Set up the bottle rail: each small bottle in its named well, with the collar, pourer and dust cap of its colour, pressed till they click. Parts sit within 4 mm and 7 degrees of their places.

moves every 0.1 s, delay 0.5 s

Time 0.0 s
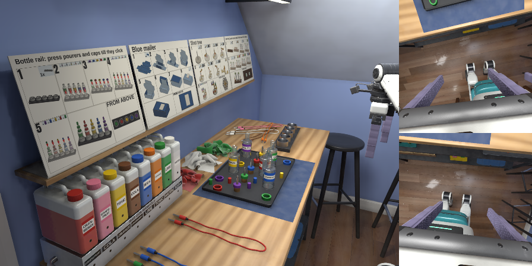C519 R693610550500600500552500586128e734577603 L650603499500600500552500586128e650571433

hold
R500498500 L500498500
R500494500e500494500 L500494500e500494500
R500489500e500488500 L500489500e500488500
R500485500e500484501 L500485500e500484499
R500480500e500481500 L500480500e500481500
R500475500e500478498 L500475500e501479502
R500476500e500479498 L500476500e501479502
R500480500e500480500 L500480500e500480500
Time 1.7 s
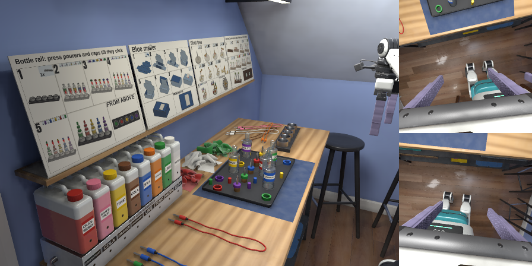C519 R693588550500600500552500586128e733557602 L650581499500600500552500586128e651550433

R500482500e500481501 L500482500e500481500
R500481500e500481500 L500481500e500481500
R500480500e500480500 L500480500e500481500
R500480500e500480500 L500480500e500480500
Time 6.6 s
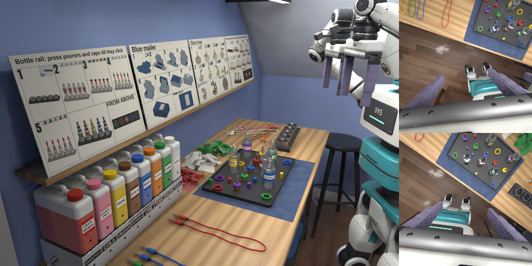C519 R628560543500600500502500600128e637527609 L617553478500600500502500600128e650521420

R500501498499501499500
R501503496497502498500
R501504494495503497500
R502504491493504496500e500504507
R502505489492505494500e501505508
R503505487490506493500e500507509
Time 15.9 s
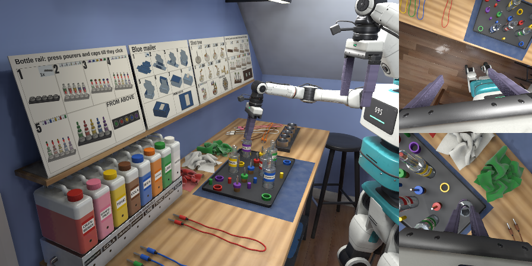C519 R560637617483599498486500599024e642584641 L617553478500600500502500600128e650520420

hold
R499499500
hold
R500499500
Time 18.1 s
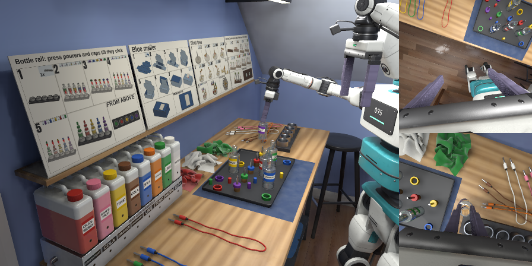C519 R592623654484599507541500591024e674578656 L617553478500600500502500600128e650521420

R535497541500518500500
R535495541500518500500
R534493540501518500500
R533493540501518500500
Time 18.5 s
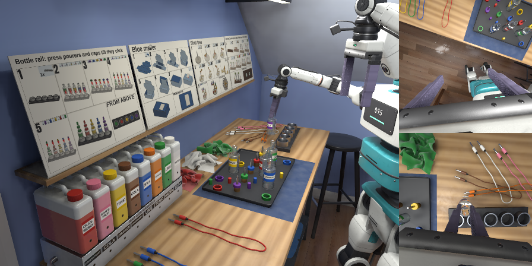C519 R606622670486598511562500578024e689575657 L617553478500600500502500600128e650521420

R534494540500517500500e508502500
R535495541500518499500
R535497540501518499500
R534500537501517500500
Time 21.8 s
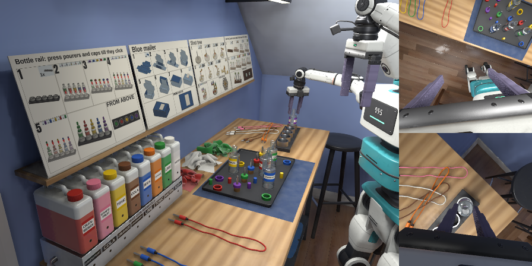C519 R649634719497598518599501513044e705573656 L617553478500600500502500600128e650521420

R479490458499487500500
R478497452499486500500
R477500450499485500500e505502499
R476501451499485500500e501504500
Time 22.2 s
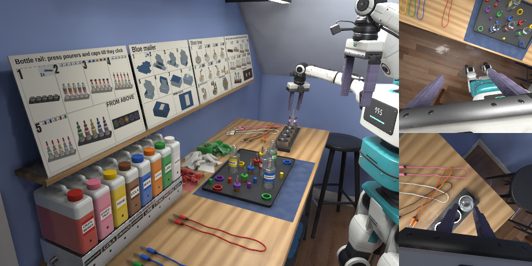C519 R646623715497598518598500518044e705572656 L617553478500600500502500600128e650521420

R475500452499485500500e497503501
R476500451499485500500e493502502
R476501451499485500500
R476501450499484500500
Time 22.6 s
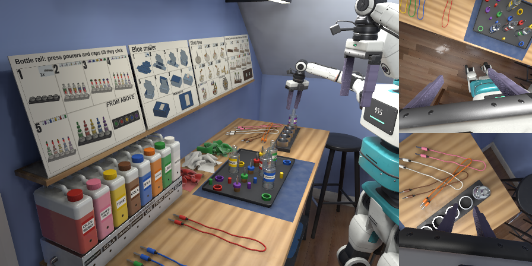C519 R637620695493598517592500539044e708572655 L617553478500600500502500600128e650521420

R477501450499485500500
R477500451499485500500
R477499451499485500500
R477500451499485500500
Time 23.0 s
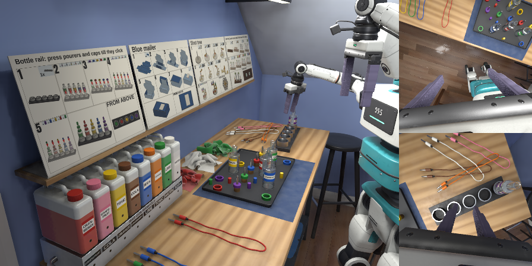C519 R625620670489598515579500561044e706573655 L617553478500600500502500600128e650521420

R477501450499485500500
R478501450499485500500
R479501451499485500500
R478500452500485500500
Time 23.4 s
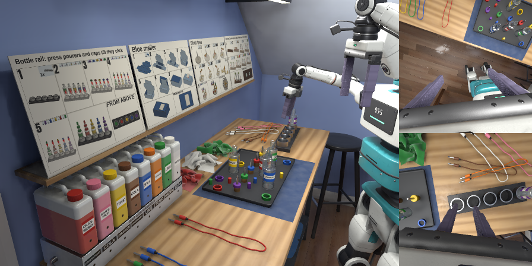C519 R615620648486598512563500578044e696574657 L617553478500600500502500600128e650521420

R478499452500485500500e458503494
R479499451499485500500e458501491
R479499450499484500500e457501487
R478500450499484500500
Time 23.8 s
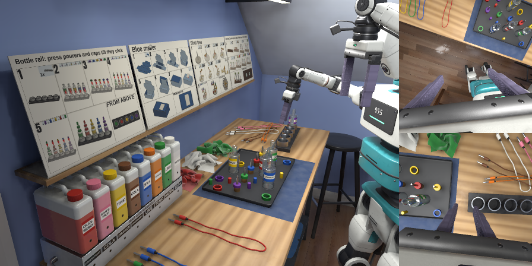C519 R605620626484598508543500590044e680576657 L617553478500600500502500600128e650521420

R478501450500485501500
R479501450500485501500
R480500451499485500500
R481499450499485500500
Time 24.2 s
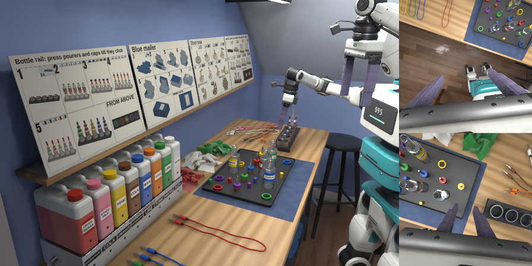C519 R597620607483599504523500597044e661577652 L617553478500600500502500600128e650521420

R482499449500485501500e465497469
R483499448500485501500e468496468
R483498449499485501500e470497465
R482498450499485501500e472498463
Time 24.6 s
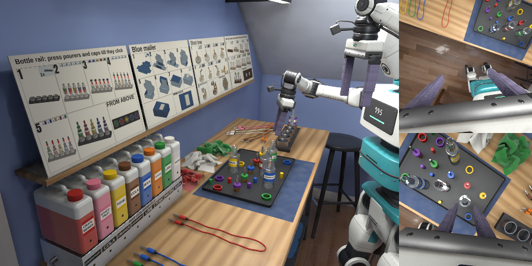C519 R588620584483599500500500600044e641579641 L617553478500600500502500600128e650521420

R482500451499485501500e477496463
R484506454500486500500e480499464
R486510459500488500500
R490514474499492501500
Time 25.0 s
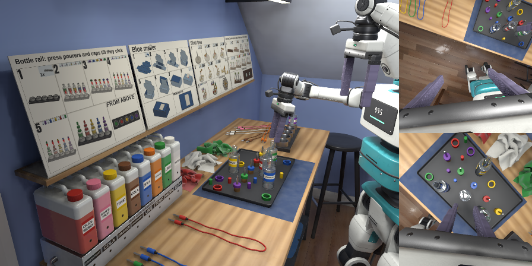C519 R580620561483599496477500597044e626577626 L617553478500600500502500600128e650521420

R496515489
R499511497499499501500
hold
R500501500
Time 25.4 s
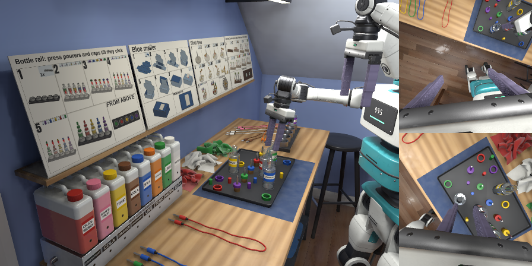C519 R573623539485599493455500589044e617577609 L617553478500600500502500600128e650521420

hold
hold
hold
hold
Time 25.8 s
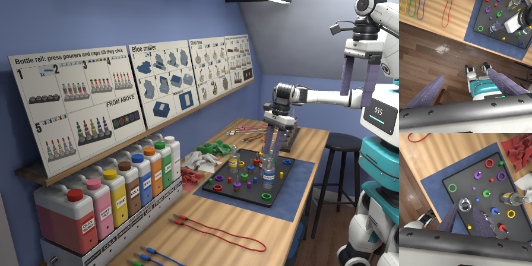C519 R572626538484598492453500588044e616579607 L617553478500600500502500600128e650521420

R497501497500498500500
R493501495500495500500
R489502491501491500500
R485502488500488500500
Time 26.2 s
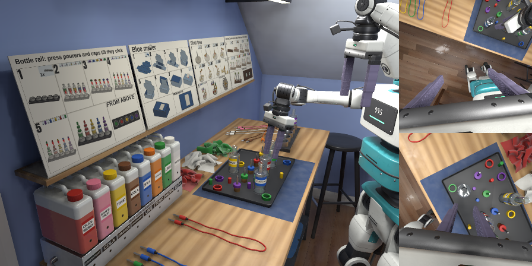C519 R572626538484598492453500589044e616579608 L617553478500600500502500600128e650521420

R483502486500486500500
R483501486500487500500
R487500489500490501500
R492500494500494501500
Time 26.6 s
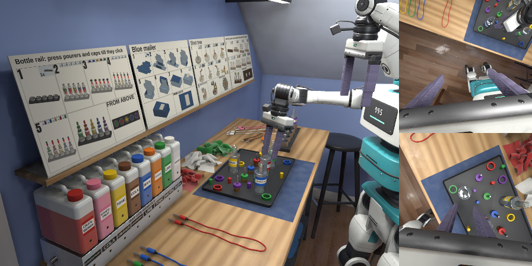C519 R569627536485598491447500585044e615579605 L617553478500600500502500600128e650521420

R496500498500497501500
R498500499
hold
R500500499500500500500
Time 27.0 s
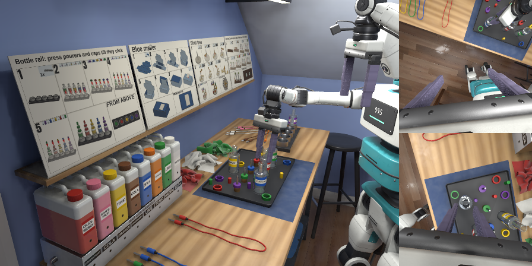C519 R562628530488599488432500573044e613579597 L617553478500600500502500600128e650521420

hold
hold
R501504500
R501510500
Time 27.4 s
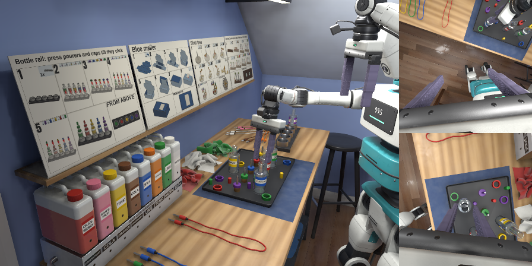C519 R561628529487598488430500571044e613578596 L617553478500600500502500600128e650521420

R500516500
R500519500
R500517500
R499513500
R500507501
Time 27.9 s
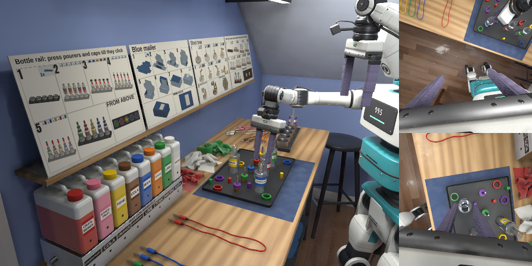C519 R562629529487598488430500571044e613580596 L617553478500600500502500600128e650521420

R500502501
hold
R500500500500500500469
hold
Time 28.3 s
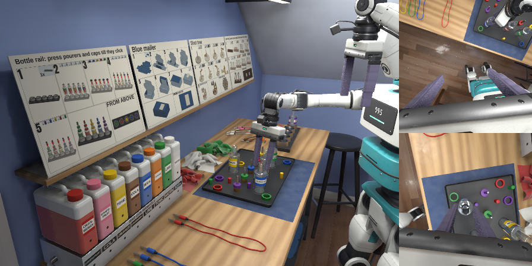C519 R561636529487598488430500571044e613584597 L617553478500600500502500600128e650521420

hold
hold
hold
hold
R500499500
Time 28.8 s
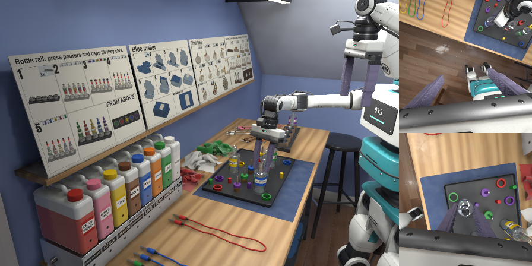C519 R561637529487598488430500571044e613584597 L617553478500600500502500600128e650521420

R499494500
R499486499
R500475499e499484499
R500467499
R499460500
R499456500
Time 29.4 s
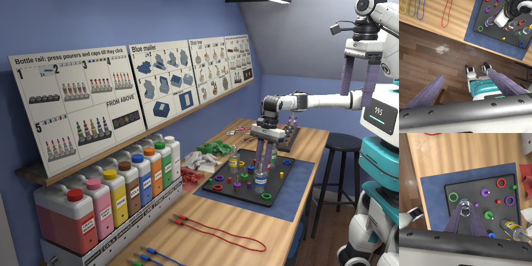C519 R561637529488598488430500571024e613583597 L617553478500600500502500600128e650521420

R500457500
R500462500
R500473500
R500484500
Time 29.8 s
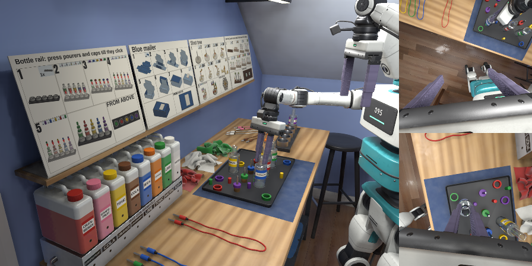C519 R561625529488598488430500571024e613576595 L617553478500600500502500600128e650521420

R500493500
R500497500
hold
hold
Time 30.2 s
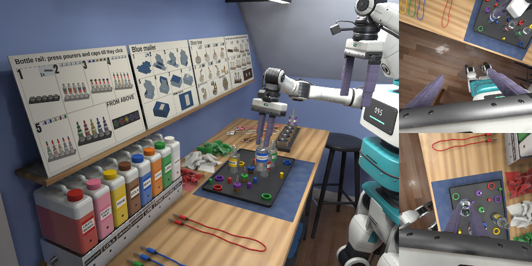C519 R561607529488598488429500571024e613567592 L617553478500600500502500600128e650521420

R502492503500501500500
R504485508500503500500
R509483522500507500500e507487522
R516487537500512500500e512486539
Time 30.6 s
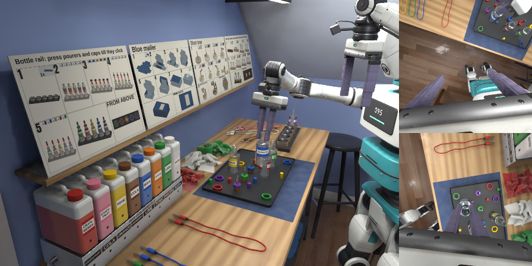C519 R561605529487598488430500571024e613566591 L617553478500600500502500600128e650521420

R520493546499515500500e517489548
R522498550500517499500e521491548
R523501551500518498500e523498546
R524503550500517499500
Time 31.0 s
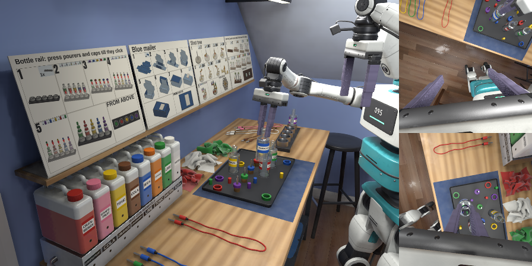C519 R563600534486598489434499575024e614563596 L617553478500600500502500600128e650521420

R524504550500517499500
R523504550500517499500
R523504549500517499500
R522503549501518499500
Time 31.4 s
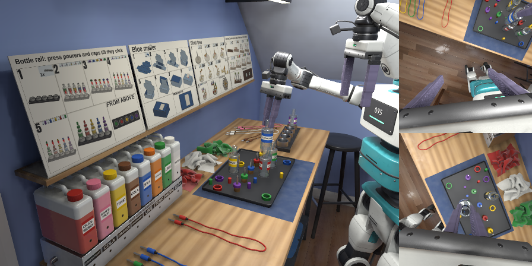C519 R572598555484598492455500589024e623560617 L617553478500600500502500600128e650521420

R522502550501518499500e534504529
R523501550500517499500e538504528
R524502550500517499500
R523503551500517499500
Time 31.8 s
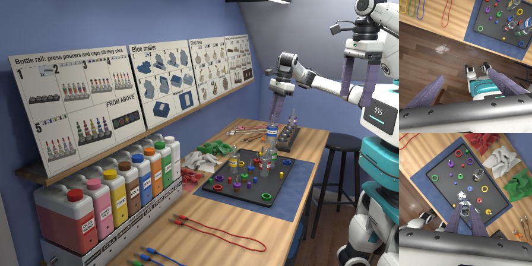C519 R582600577482598496479501598024e636564635 L617553478500600500502500600128e650521420

R523503551500517500500
R524502550501517500500
R524502549501517499500
R523502548500517499500
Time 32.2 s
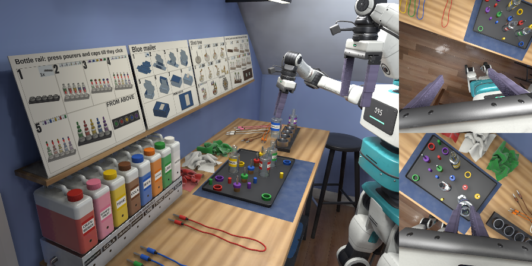C519 R594601602482598501510501600024e652566647 L617553478500600500502500600128e650521420

R523503549500517500500
R523503549501517500500
R523502549501517500500
R522501549500517500500
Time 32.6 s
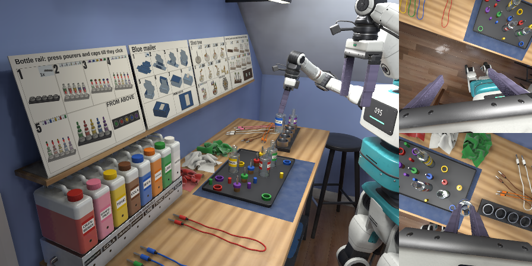C519 R604603624483598506535501594024e670571655 L617553478500600500502500600128e650521420

R523502549500518500500
R524503549501518499500
R523503548501517499500
R523503548501517500500
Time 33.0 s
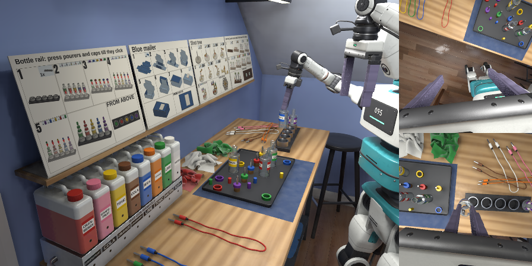C519 R614604646485598510559501581024e685574657 L617553478500600500502500600128e650521420

R524505549501517500500
R523508549501517500500
R521511548501516500500e509504499
R520515546501516500500e506504499 Le500501501
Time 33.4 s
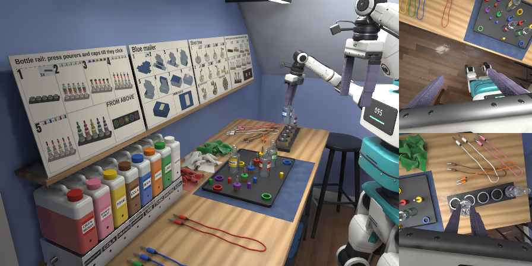C519 R624605668489599513578500562024e695576657 L617553478500600500502500600128e650521420

R518521540501514500500
R515526531501510500500
R508525517501506500500
R502519506
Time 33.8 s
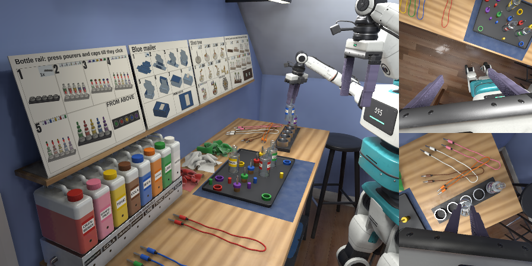C519 R635610690493599516592500540024e701577656 L617553478500600500502500600128e650521420

R499510501
R500503500
hold
hold
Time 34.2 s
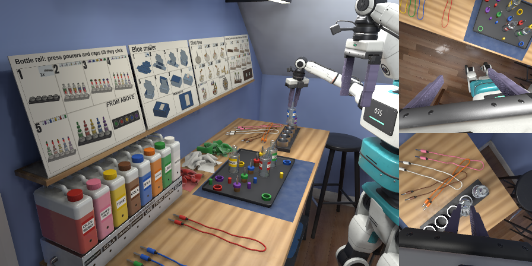C519 R640619701495598517596500527024e705578656 L617553478500600500502500600128e650521420

hold
R500507499
R500514499
R501517499
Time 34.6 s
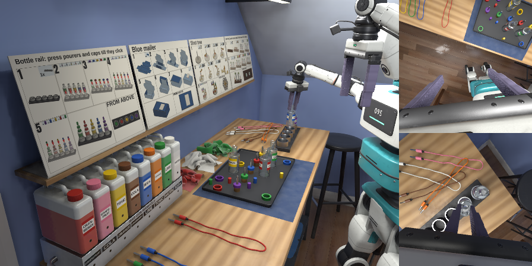C519 R640622702495598517596500527024e706578655 L617553478500600500502500600128e650521420

R500518499
R500517500
R501514501
R501508501
hold
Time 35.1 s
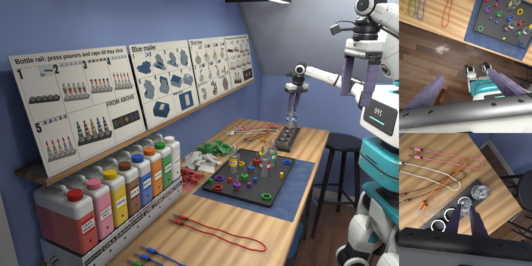C519 R640627702495598517596500527024e707578655 L617553478500600500502500600128e650521420

hold
hold
R500502500499500500520
hold
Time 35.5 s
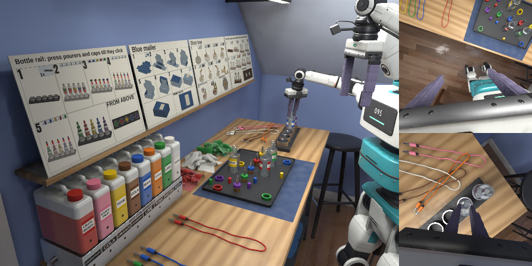C519 R640633702495598517596500527024e709578655 L617553478500600500502500600128e650521420

hold
hold
hold
hold
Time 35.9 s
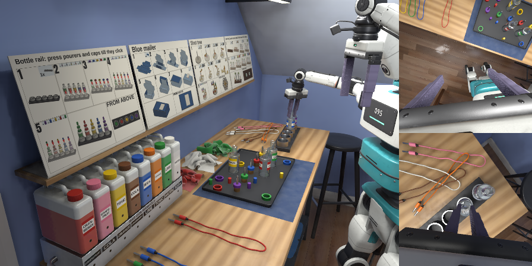C519 R640633702495598517596500527024e709578655 L617553478500600500502500600128e650521420

hold
hold
R500491500e498503500
R499481499
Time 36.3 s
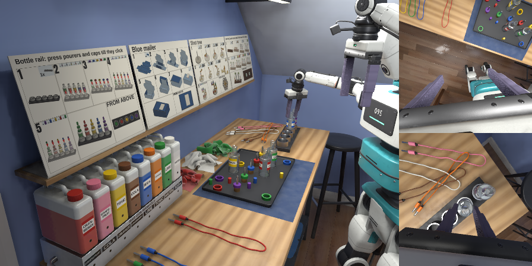C519 R640634702495599517596500527044e709578655 L617553478500600500502500600128e650521420

R494473493500498500500
R487470484501494500500
R476478471501489500500
R469491462500486499500
R466499458499485499500
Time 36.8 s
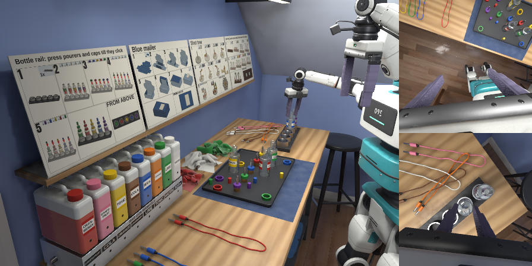C519 R640628701495599516596501528044e708579655 L617553478500600500502500600128e650521421

R466501457499485500500
R466501457500485500500
R466501457500485500500
R465501457499484500500
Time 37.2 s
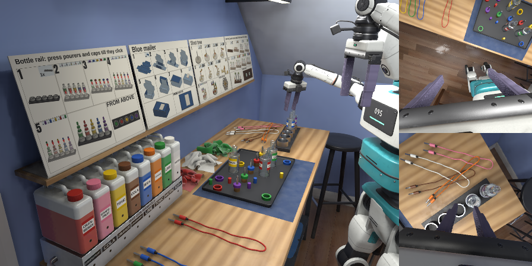C519 R631620690492598517591500542044e703578656 L617553478500600500502500600128e650521421

R464500458499484500500
R466500458499485501500e471495499
R467500457499485501500e471495497
R467500457500485500500e467495495
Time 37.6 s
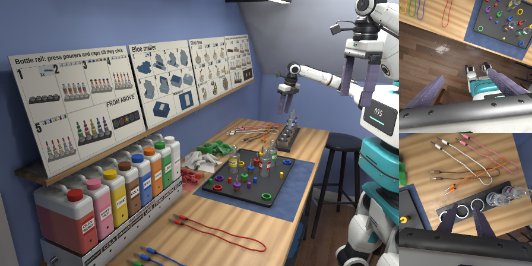C519 R614621668489598514577499564044e694577657 L617553478500600500502500600128e650521421

R466500458500485500500e464494493
R465499457500484500500
R465499457499484501500
R466500457499485501500
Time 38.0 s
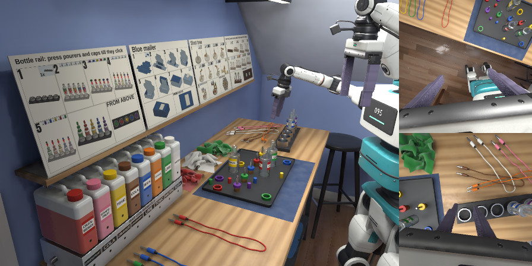C519 R599621649486598510560500580044e680575657 L617553478500600500502500600128e650521420

R467500458500485500500
R467501458500485500500
R466501458500485501500
R465501458500485501500
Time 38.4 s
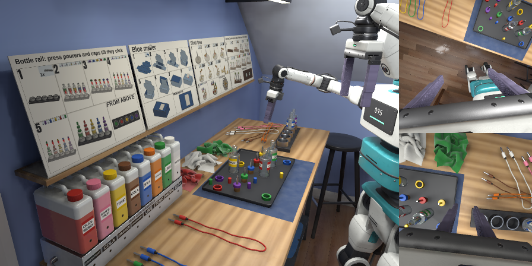C519 R583621630484598507539500592044e663573653 L617553478500600500502500600128e650521420

R466501457500484501500e465495473
R466500457499484501500
R466498458499485501500
R466499458500485501500
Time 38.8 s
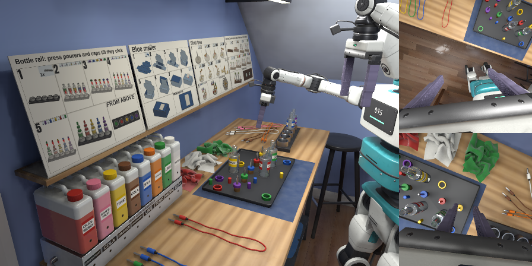C519 R568621611483599503516500599044e646572644 L617553478500600500502500600128e650521420

R466501459500485501500
R469505461500486501500
R473509465500488501500
R482513477500492501500
